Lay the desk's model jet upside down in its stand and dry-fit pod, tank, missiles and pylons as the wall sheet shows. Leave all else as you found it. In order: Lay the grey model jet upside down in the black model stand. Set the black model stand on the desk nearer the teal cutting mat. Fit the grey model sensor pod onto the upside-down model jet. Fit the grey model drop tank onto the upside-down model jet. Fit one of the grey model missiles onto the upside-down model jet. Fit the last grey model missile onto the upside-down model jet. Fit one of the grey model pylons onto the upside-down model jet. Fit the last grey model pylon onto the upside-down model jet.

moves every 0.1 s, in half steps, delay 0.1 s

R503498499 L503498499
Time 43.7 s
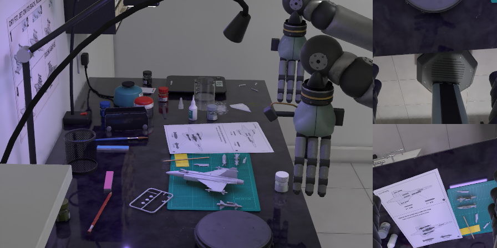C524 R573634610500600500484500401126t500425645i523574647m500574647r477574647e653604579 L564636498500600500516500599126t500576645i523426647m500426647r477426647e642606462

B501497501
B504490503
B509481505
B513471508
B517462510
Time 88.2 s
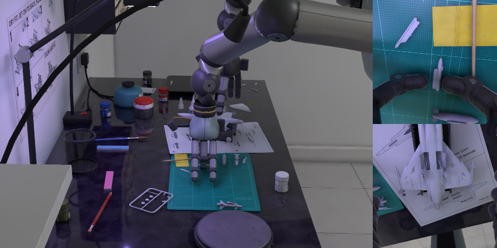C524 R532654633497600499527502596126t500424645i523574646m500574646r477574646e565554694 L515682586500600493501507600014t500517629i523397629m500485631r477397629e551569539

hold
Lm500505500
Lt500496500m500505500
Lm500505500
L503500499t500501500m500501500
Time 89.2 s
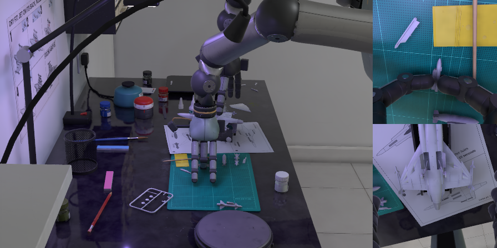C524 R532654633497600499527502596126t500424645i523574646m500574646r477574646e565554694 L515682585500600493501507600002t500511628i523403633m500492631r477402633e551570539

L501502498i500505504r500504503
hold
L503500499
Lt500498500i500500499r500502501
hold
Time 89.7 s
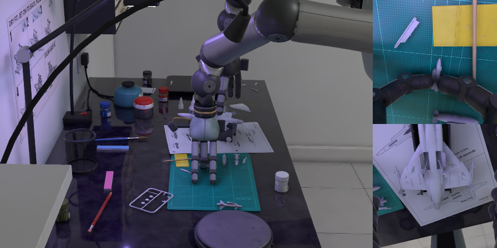C524 R532654633497600499527502596126t500424645i523574646m500574646r477574646e565554694 L515682586500600493501507600002t500511628i523408638m500492631r477407637e551570539

Li500501500r500502501
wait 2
Ri500504498r500505499
Ri500513494r500514494
Ri500519490r500521488
Ri500516491r500518488
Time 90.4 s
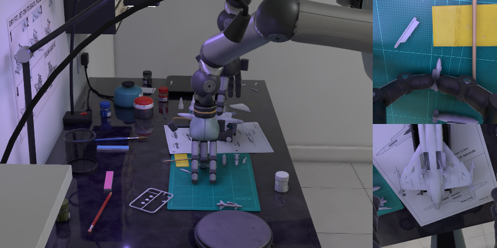C524 R532654633497600499527502596126t500424645i523582643m500574646r477583643e565554694 L515682586500600493501507600002t500511629i523409637m500491631r477409638e551570539

Ri500515490r500513491
Ri500511491r500509493
Rr500506495
hold
R501496498500504500500t500502500m500498500 L501500498t500499500m500505497
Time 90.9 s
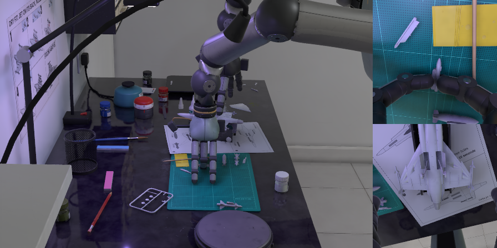C524 R532654633497600499527502596126t500424645i523601630m500574646r477601630e565554694 L515682586500600493501507600002t500511629i523409637m500491631r477409638e551570539

R497486490497520501500t500506500m500494500 L501494498
R491476482493534502500t500509500m500491500 L503484499
R489470477491542501500t500510500m500490500 L502470501
R489468477490544499500t500510500m500490500 L503462503503500499500
R491468478490544499500t500509500m500490500 L504458508512502496500
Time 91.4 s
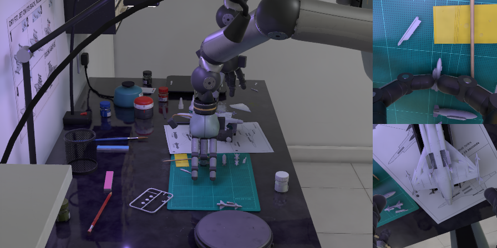C524 R529649629496600494552507585111t500435645i523602629m500563647r477602629e566553695 L515678586500600493501507600002t500511629i523409637m500492631r477409638e552566538

R490472480490542499500t500507500m500490500 L504460512524506491500
R490472482491542497500t500506500m500489500 L502460513534508488500
R490470482491542497500t500506500m500489500e501494498 L500460517538508488500
R490470482491544497500t500507499m500488495 L502460520540508489500
R490468482491544497500t500508500m500488491 L504458520540508489500
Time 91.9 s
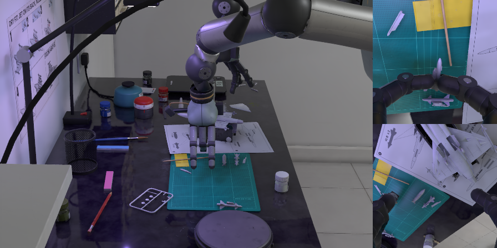C524 R526641624495599487582512556085t500444645i523602629m500547647r477602629e566553696 L515667591509598520507480598002t500511629i523409637m500492631r477409638e554565522

R490470482489542494500t500508500m500489487 L502458518540508489500
R490472482489542494500t500509497m500496493 L502460518539508490500
R491472482489542494500t500509494m500497493 L503460516539508490500
R491468482489542494500t500509491m500498496 L505458517539508490500
R491468482487542494500t500509488 L506458519541506493500
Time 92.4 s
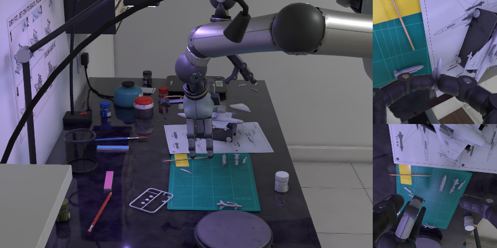C524 R522633618493598480598511517059t500457642i523602629m500533633r477602629e566553696 L516656596520583553510445583002t500512629i523409637m500492631r477409638e557571508

R491470482488542492500t500504493 L505458521541506493500
R491470482489542490500t500502495 L506458519541506493500
R490472480489540490500t500501497 L505460521541506493500
R490478482488538492500t500502498m500499499 L507464522541504493500
R491488482490536492500t500501503i500499502m500495499r500498502e496504494 L507464522542504494500
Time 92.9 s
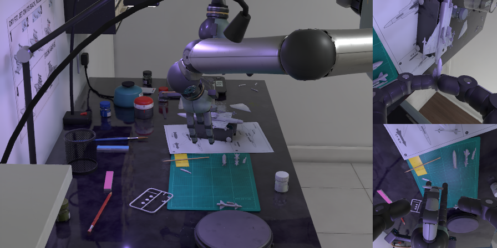C524 R519625613492596472597501477050t500465631i523602629m500532631r477602629e565554696 L517644603529556578510418556002t500512629i523409637m500492631r477409638e560581500

R493514483493522495500t500499502i500501500m500500499r500501500 L505462521542504494500
R495532483t500501498m500501500 L504462520538504494500
R499526491500500500500 L502476511524502498500
L502490505509500499500
hold
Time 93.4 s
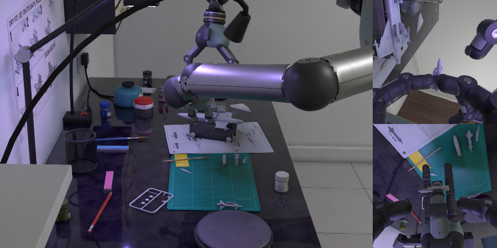C524 R517629609491595470593497464047t500466629i523602630m500531630r477603629e564557694 L517636607533529590508404528002t500512629i523409637m500492631r477409638e561591497

R504498501
hold
hold
R502500501 L502500501
R504500501 L502500501
hold
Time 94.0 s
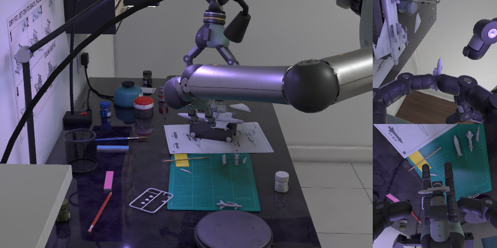C524 R517629609491595470593498464047t500467629i523602630m500531630r477603629e564557694 L518636607533529590507404528002t500512629i523409637m500492631r477409638e561592498

hold
hold
R501508498497500501500
R499518496493500502500
R498520495
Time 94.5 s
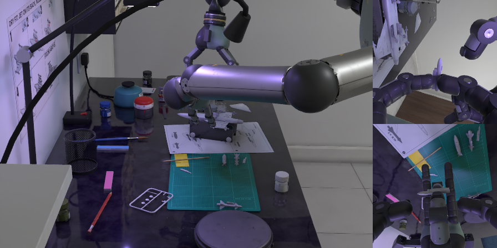C524 R517631609490594468593497464047t500467629i523602630m500531630r477603629e564559695 L518636607533529590507404528002t500512629i523409637m500492631r477409638e561592498

R498518495496500501500
R500516494
R499512496
R501506498
hold
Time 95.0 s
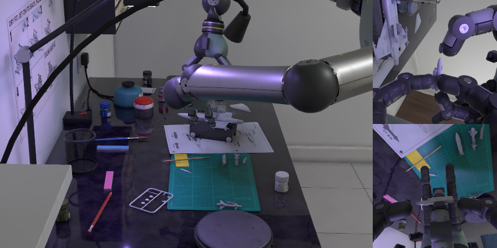C524 R516635608490593466593497464047t500467629i523602630m500531630r477603629e563562695 L517636608533529590507404528002t500512629i523409637m500492631r477409638e561592498

hold
hold
R503498499
hold
R503496499
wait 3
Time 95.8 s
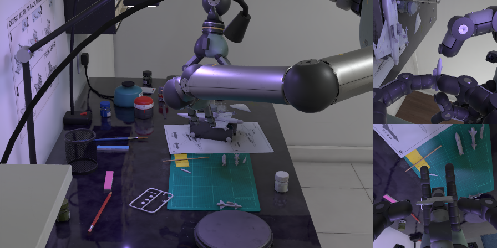C524 R516635607490593466593497464047t500467629i523602630m500531630r477603629e563562695 L517636608533529590507404528002t500512629i523409637m500492631r477409638e561592498

R504500499
R505502498
R504500499
hold
Rt500501500m500498500
Rt500504500m500495500
hold
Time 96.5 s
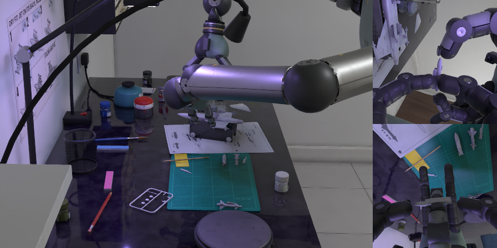C524 R517635607490593466593497464045t500468629i523602630m500530630r477603629e563562695 L517636608533529590507404528002t500512629i523409637m500492631r477409638e561592498

Rm500495500
Rt500505500m500495500
Rt500501500m500495500
Rm500498500
Rt500501499i500499500m500498499r500498502
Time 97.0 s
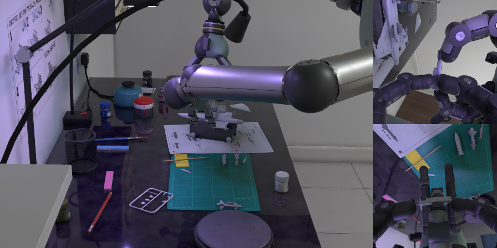C524 R517635607490593466593497464036t500471629i523602630m500524631r477603629e563562695 L517636607533529590507404528002t500512629i523409637m500492631r477409638e561592498

Rt500502499i500497503m500497499r500495505
Rt500503499i500496503r500494505
Ri500497502m500496499r500495504
Rt500503500i500497502r500495504
Ri500495504r500495504
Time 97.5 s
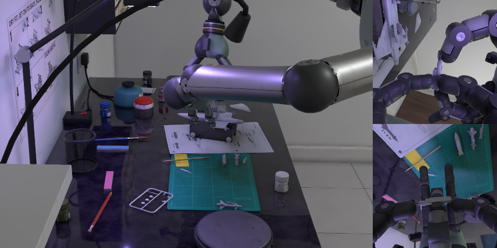C524 R517635607490593466593497464035t500471629i523596634m500524630r477597634e563562695 L517636608533529590507404528002t500512629i523409637m500492631r477409638e561592498

Ri500494504r500495503 Lm500503498
Lt500499500m500501499
Lt500501500m500499500
Rt500503499i500498501r500497502
Lt500502500m500499500
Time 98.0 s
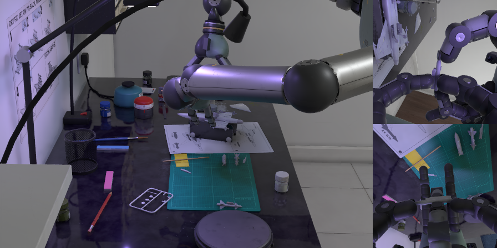C524 R517635607490593466593497464034t500472629i523590639m500523630r477591638e563562695 L517636608533529590507404528004t500512629i523409637m500491631r477409638e561592498

Lt500502500m500499500
Lt500504500m500497500
Lt500507500i500496498m500493500r500496497
Lt500508500i500493495m500492500r500493495
Lt500505499i500492494m500494499r500491494
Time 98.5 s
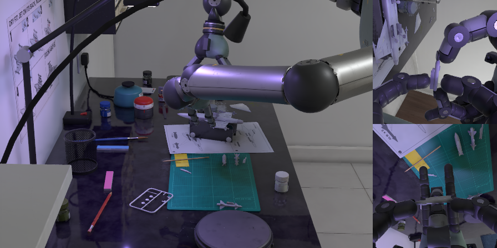C524 R517635607490593466593497464034t500472629i523589639m500524630r477588640e563562695 L517636608533529590507404528016t500518629i523405635m500485631r477406636e561592498

Li500494495r500493494
Lt500501500i500495496r500495496
hold
hold
hold
L499498496
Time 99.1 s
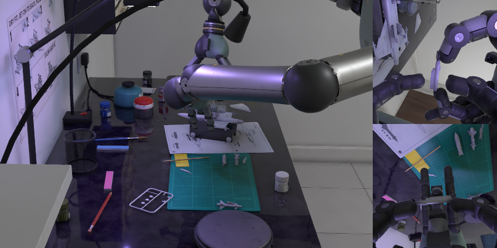C524 R517635607490593466593497464034t500472629i523589639m500524630r477588640e563562695 L517636608533529590507404528022t500521629i523398629m500482630r477397629e561592498

L496496486
L490490467
L488486456
L492488470
hold
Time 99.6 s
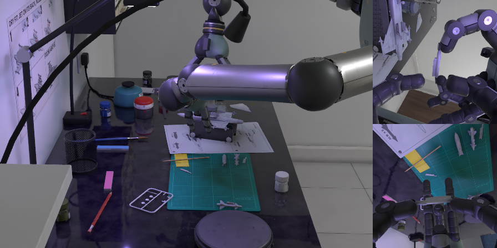C524 R517635607490593466593497464034t500472629i523589639m500524630r477588640e563562695 L515634600533529590507404528022t500521629i523398629m500482630r477398629e563589495

L502498501
hold
R503500503 L504502499496498499500t500501500m500498500
R501510515502498501500 L510512495478492484500
R500518530 L517524489456486468500
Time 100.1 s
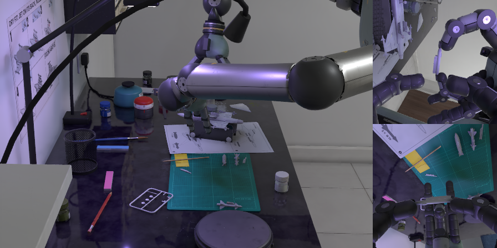C524 R517636608490594466594497465034t500472629i523589639m500524630r477588640e563562696 L515635599532534589501406535024t500521629i523398629m500480630r477398629e563588495

R499520538503496499500 L517530487447480463500
R501520540503496499500 L517532487445478464500
R501520539503498499500 L517534487444474466500
R499518538504498501500 L519532488445472468500
R498518537504498501500e508502513 L518532490447468471500
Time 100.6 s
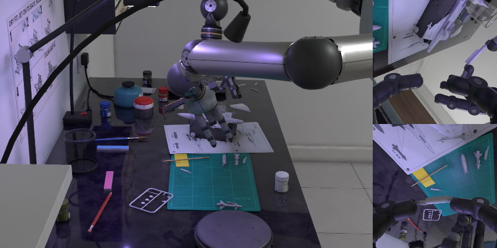C524 R516642619492595468594497467034t500472629i523589639m500524630r477588640e566565702 L520645595531564571461441570025t500522629i523398629m500480631r477398629e561579498

R498518537503498499500 L516532491447466475500
R497518539503498499500 L520532490448462478500
R496518541503498499500 L521532488448460480500
R497520539504496499500 L521532488448458484500
R497520539 L519534488450456487500
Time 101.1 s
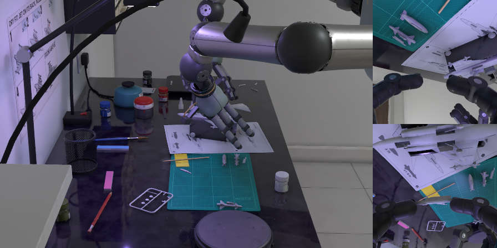C524 R515648630493595471595497470034t500472629i523589639m500524630r477588640e568567706 L524655591525586544426487566025t500522629i523398629m500480631r477398629e557574506

R498520537503498499500 L519534488451452489500
R498520535503498499500 L518534490451452494500
R500526530504498499500 L520534490452450498500e485482556
R501532522 L520532490454450503500e487474561
R502540513 L516530491460456505500e490470566
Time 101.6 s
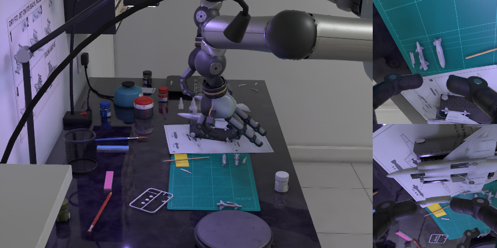C524 R514655639495596473596497471034t500472629i523589639m500524630r477588640e570570709 L529665588516598512404513525025t500522629i523398629m500480631r477398629e554571519

R502544507 L512534491469464504500e490486564
R502528501 L508542496482478502500
L505544498
L503528497
hold
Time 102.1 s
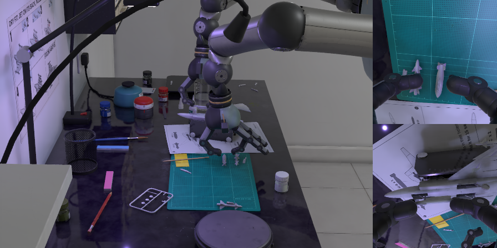C524 R514662640495596473596497471034t500472629i523589639m500524630r477588640e569573710 L530675586514599499401514505025t500522629i523398629m500480631r477398629e552572528

hold
hold
hold
R501498498
L501498496
R501498498
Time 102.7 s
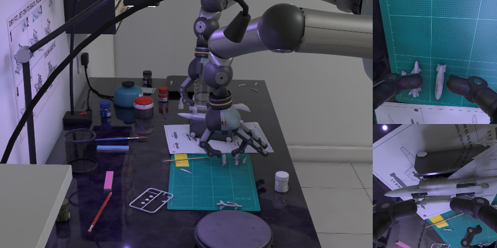C524 R514662640495596473596497471034t500472629i523589639m500524630r477588640e569573710 L530675587514599499401514506025t500522629i523398629m500480631r477398629e552572527

R501498498
hold
hold
R501502496
R501508496
R503508499503500499500
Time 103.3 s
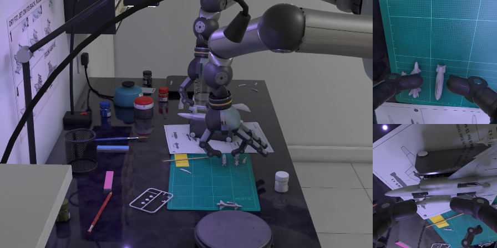C524 R514662639495596473596497471034t500472629i523589639m500524630r477588640e569573709 L530675586514599499401514506025t500522629i523398629m500480631r477398629e552572527

R503506499
R501502498
hold
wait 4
R502500501
R504504501
